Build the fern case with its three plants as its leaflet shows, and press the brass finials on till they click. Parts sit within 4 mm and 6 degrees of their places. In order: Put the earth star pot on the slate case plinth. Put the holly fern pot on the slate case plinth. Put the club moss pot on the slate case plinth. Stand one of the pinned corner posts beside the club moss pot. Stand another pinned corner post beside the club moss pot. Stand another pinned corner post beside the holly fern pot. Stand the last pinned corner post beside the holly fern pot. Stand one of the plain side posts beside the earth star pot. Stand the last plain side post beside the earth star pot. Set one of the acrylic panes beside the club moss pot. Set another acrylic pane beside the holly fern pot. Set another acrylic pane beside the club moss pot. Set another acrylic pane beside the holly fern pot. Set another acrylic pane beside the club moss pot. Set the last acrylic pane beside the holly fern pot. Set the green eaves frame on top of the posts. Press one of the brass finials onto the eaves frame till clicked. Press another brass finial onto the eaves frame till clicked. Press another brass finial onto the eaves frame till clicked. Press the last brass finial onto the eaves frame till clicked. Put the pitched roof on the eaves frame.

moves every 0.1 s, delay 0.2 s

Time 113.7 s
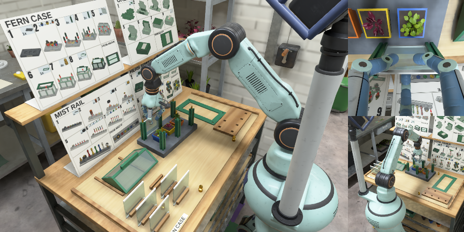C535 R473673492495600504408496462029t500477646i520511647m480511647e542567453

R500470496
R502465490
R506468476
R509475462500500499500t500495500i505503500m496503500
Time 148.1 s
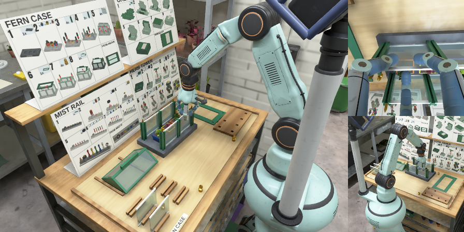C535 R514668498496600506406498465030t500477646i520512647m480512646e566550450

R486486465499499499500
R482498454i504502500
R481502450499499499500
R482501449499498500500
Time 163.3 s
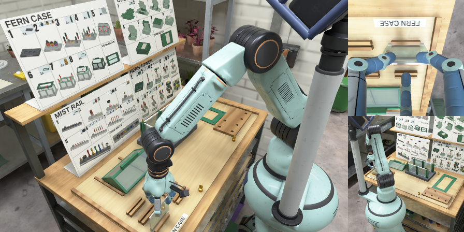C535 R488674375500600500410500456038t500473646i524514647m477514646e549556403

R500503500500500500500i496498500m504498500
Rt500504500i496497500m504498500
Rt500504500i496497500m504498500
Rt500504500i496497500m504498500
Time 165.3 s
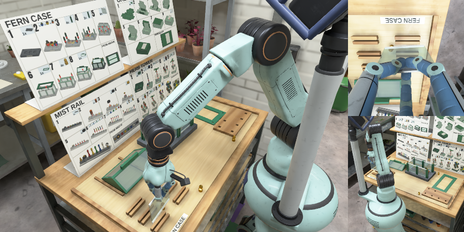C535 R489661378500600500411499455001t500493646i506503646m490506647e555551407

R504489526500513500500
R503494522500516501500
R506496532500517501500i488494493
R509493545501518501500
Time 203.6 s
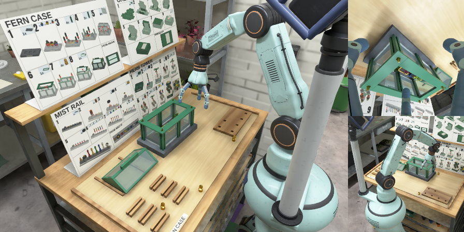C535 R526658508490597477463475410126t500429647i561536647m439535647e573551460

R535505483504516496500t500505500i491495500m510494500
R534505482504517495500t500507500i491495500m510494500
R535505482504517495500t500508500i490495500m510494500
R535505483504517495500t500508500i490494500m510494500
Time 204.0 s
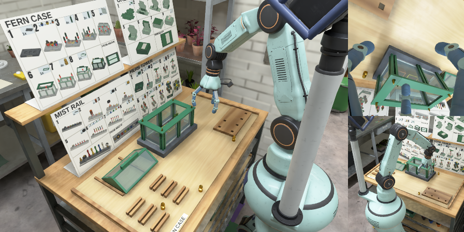C535 R540660501490598485441482421103t500437647i551529647m451528647e581545451

R535505485504517495500t500508500i490494500m510494500
R529505488503517495500t500508500i490494500m511494500
R523506489503517495500t500508500i489494500m511494500
R520508489504515496500t500511500i489494500m511494500
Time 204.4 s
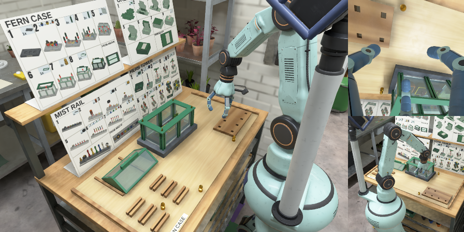C535 R556662494494600494421491439078t500447647i539523647m463521647e588541441

R521513488503513496500t500512500i489493500m510494500
R523526488502508497500t500512500i495497500m505497500
R523538489t500513499i496498499
R515542493t500504499i494497498m504498498
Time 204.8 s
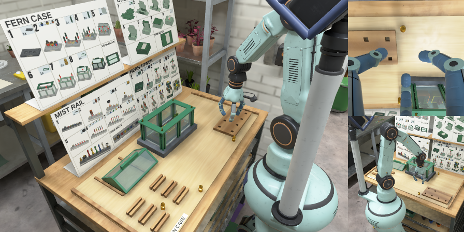C535 R566666489499600499409499458050t500460647i526515647m476514647e591539436

R507540497500500500500t500510496i485491493m514492493
R502531499t500503499i497498499m503498499
R501521499t500509498i493496497m508496497
R500509500t500497502i505503503m494503503
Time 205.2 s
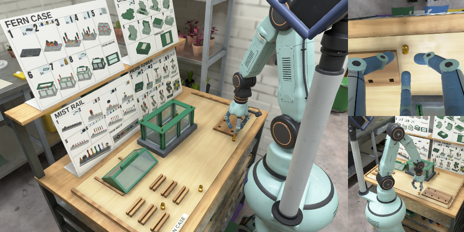C535 R573683486500600500408500461030t500471646i518510645m483510645e586543449

R500502500t500499502i507504503m492505503
R500500500
hold
R500501500
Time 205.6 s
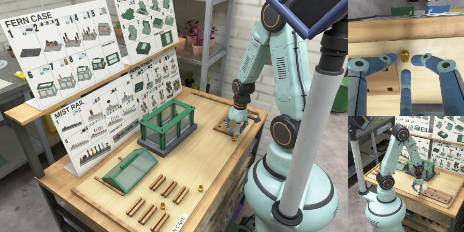C535 R573689486500600500408500461029t500474646i518510645m482510645e583546454

R500507500
R500513501
R499515502
R499512502t500505500i496498500m504497500
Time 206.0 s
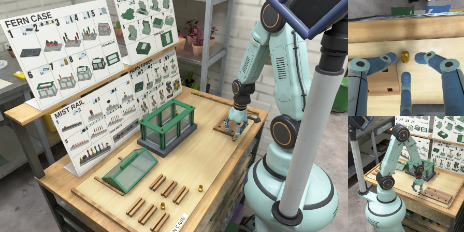C535 R573691486500600500408500461035t500474647i522513646m478513647e582547458

R499508501
R500503500t500505500i496498500m505497500
Rt500505500i496497500m505497500
Rt500505500i496497500m505498500
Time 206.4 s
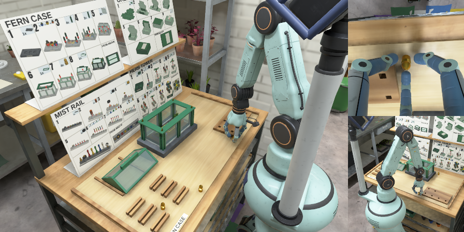C535 R572695487500600500408500460028t500478647i519511647m481511647e580550462

Rt500505500i496497500m505497500
Rt500505500i495498500m505497500
Rt500505500i495498500m505497500
Rt500505500i495498500m505497500
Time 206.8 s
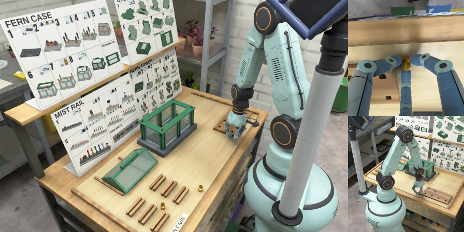C535 R572695487500600500408500460017t500484647i515508647m486508647e580550462

Rt500505497i493496496m507496496
R500501500t500514491i481489487m519489486
Rt500523485i472483477m529484476
Rt500525484i470482475m530483474
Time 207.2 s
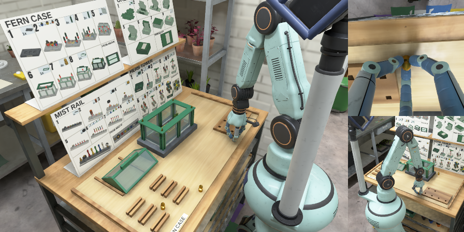C535 R573695487500600500408500461011t500487647i512507647m489506648e580550461

R500498501m530484475
R500491501
R498482502
R488477505500501500500t500523485
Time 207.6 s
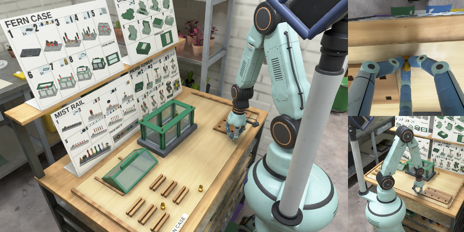C535 R572695487500600500408500461007t500489646i511506646m490505646e581549460

R477475509500503500500
R468474513500505500500
R463473516500505500500
R462471518500505500500
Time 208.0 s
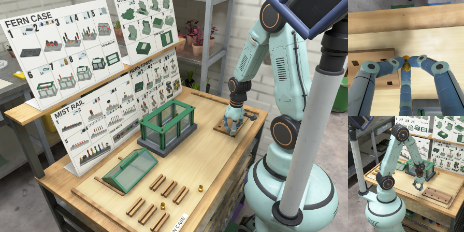C535 R567686489500600500407500463007t500489645i511506646m490505646e582545453

R464471517499505500500
R463471517499505501500
R462471517500505501500
R463472518500505501500
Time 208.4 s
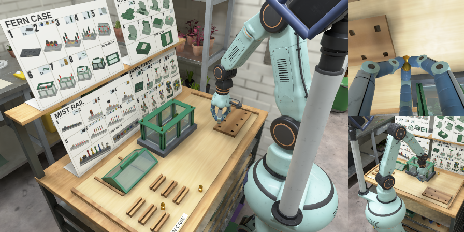C535 R550672497501600500404501471007t500489645i511506646m490505646e580544448

R465474519500506500500
R465475519500506500500
R466476517500505501500
R470483514500504501500
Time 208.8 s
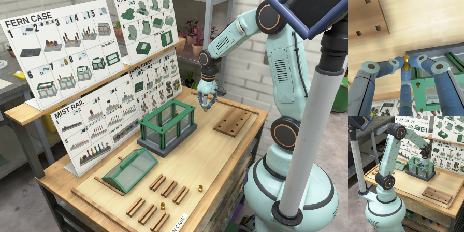C535 R534660505501600500402501479007t500489645i511506646m490505646e575546450

R475493510500503501500
R485505506
R495511502
R500508501
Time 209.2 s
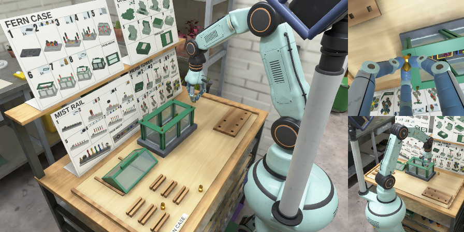C535 R522654510500600500401500484007t500489645i511506646m490505646e571548453

R501503500
hold
hold
R500505500
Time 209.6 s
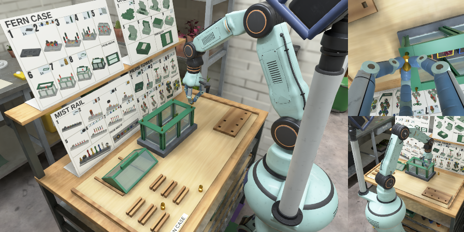C535 R521657510500600500401500484007t500489645i511506646m490505646e570550454

R500511499500501499500
R500512499
R500509500i471482475m530485476
R500508501
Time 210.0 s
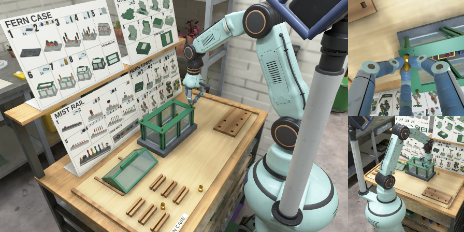C535 R521659510500600500401500485007t500489645i511506646m490505646e569550455

R501508501
hold
R500505500
hold
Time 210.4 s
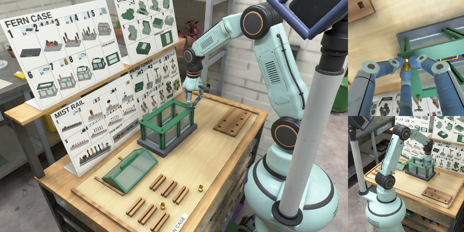C535 R521663510500600500401500485007t500489645i511506646m490505646e568551456

hold
R501501501
R501498501
R501496501
R500494500
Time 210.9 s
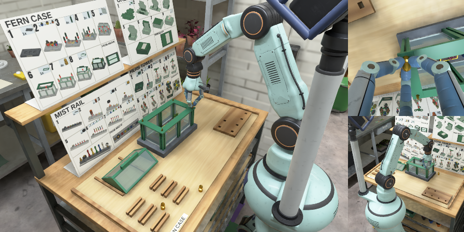C535 R521663510500600500401500485007t500489645i511506646m490505646e568551456

R500495500
hold
hold
R500502500
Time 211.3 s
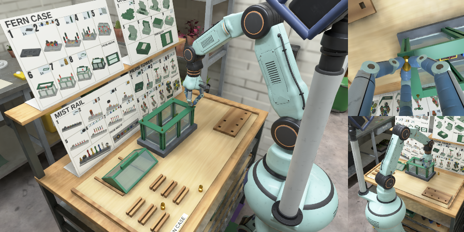C535 R521661510500600500401500485007t500489645i511506646m490505646e569551456

R500505499
hold
R501502500
hold
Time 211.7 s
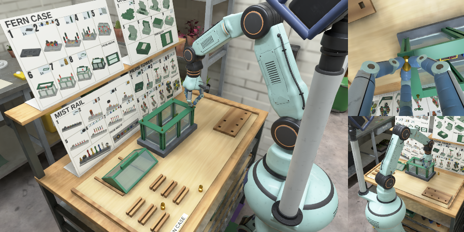C535 R521662510500600500401500485007t500489645i511506646m490505646e568551456

R500500500
R500500500t500517490i477486483m524489484
Rt500506497i491495495m509496495
Rt500499500i501500500m499500500
Rt500497500i502501500m497501500
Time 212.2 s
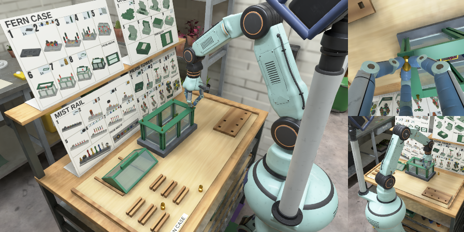C535 R521662510500600500401500485007t500489645i511506646m490505646e568551456

Rt500496500i504502500m496502500
Rt500488500i509506500m489507500
Ri510506500
Rt500493501i506504501m493504501
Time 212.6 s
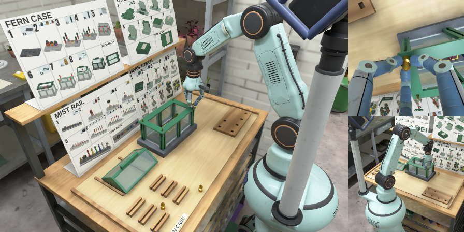C535 R521662510500600500401500485016t500484646i515508646m486507646e568551456

hold
hold
Ri499500500
Rm501500500
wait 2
R500490499
R499480500
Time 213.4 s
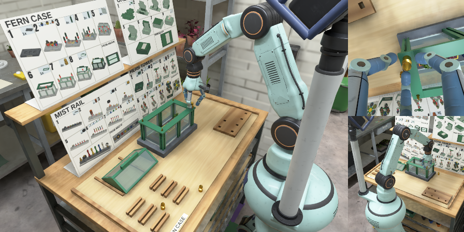C535 R521663510500600500401500485034t500475647i522513647m478512647e568551456

R495476507500498500500
R491480514500496500500t500501500i499499500m501499500
R491489515499491501500t500505499i494496498m506497498
R493497513499485502500t500501500i499499500m501500500
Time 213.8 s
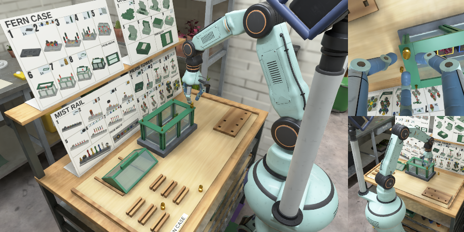C535 R520654512500600500401500483034t500475647i522513647m479512647e570550454

R491502516499481502500t500501500
R488505521498481502500i501501501m498501501
R487506525498481502500
R486506526499481502500
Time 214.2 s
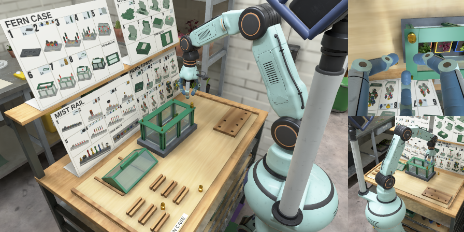C535 R516653519498600498408498461030t500477647i520511647m480512647e567553459

R487506524499481502500
R488507523499481502500
R489508521499481502500
R490510518499482502500
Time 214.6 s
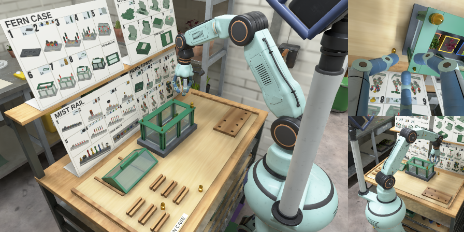C535 R510656530497600494423494437030t500477647i520512647m480512647e562561468

R490514517499482502500
R489520517499484502500
R489532516499491501500
R490545515
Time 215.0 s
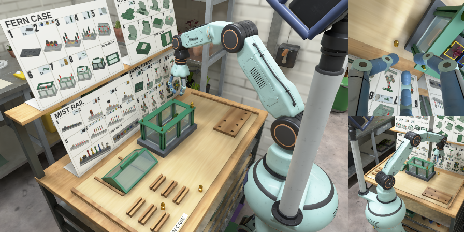C535 R505661538496600491443491418030t500477647i520512647m480512647e558570476

R493549510
R497546504
R499535500
R500523499
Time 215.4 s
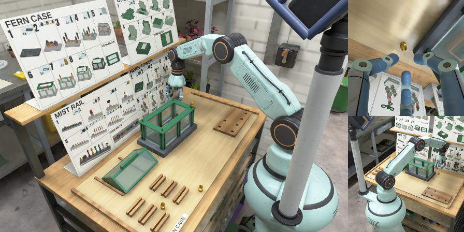C535 R502682543497599490448490415030t500477647i520512647m480512647e551586485

R500511500
hold
hold
hold
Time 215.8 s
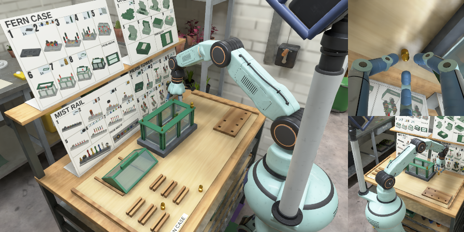C535 R502688543496599490447490416030t500477647i520512647m480512647e551589486

R500507499
R501514499
R500516498
R500514498t500505500i495497500m505497500
R500510499
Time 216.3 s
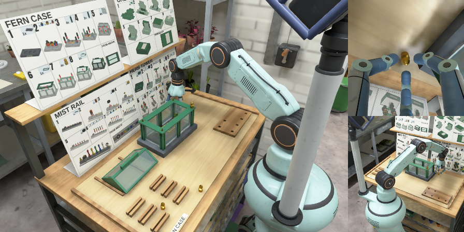C535 R502693543496599490447490416030t500477647i520512647m480512647e550590487

Rt500505500i495497500m505497500
R500501500t500505500i495497500m505497500
Rt500505500i495497500m505497500
Rt500505500i495497500m505497500
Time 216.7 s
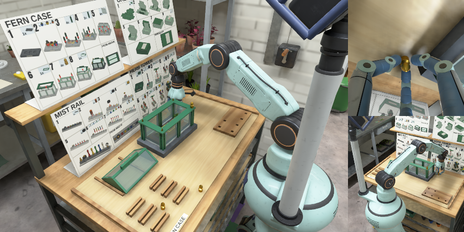C535 R502696542496599490447490416017t500484647i514508647m486508647e550592487

Rt500500499m501499499
R500500500t500510495i487492492m513492492
Rt500520489i476486482m525486482
Rt500520489i476486481m525486482
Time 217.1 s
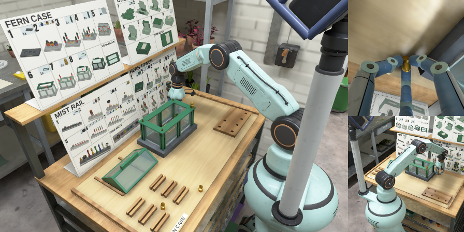C535 R502696542496599490447490416013t500485647i512507648m487507647e550592487

hold
Rt500516491i479488484m523487484
hold
R500499500
